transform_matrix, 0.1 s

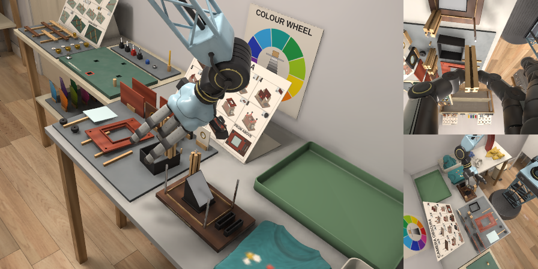R 573 -219 224, -5 50 -86, -100 -4 3, 14, tips 0 -19 175, 30 95 177, 0 18 178, -30 95 176. Camera 55 -749 768, 62 52 -59, 69 -72 10
matrix: 0.017 -0.999 -0.047 0.573 -0.865 -0.039 0.500 -0.219 -0.501 0.032 -0.865 0.224; gripper: 0.014; thumb: 0.000 -0.019 0.175; index: 0.030 0.095 0.177; middle: 0.000 0.018 0.178; ring: -0.030 0.095 0.176

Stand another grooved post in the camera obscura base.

matrix: -0.020 -1.000 -0.025 0.562 -0.865 0.005 0.502 -0.222 -0.501 0.031 -0.865 0.216; gripper: 0.000; thumb: 0.000 0.006 0.163; index: 0.030 0.094 0.177; middle: 0.000 -0.022 0.155
